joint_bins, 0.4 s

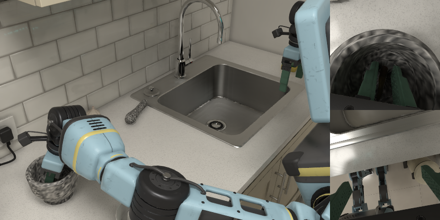R joints 149 46 -69 116 -54 115 -99, 370 -209 182, 0 0 -100, 0 -100 0, 110. L joints 145 41 -112 53 90 -79 -129, 703 479 47, 28 25 -93, 65 -76 -1, 21. Torso joints 304. Camera 41 762 686, 56 -63 -54, -75 -66 -1

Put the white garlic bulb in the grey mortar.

128 128 128 128 128 128 128 255 133 129 130 131 127 122 129 49 128
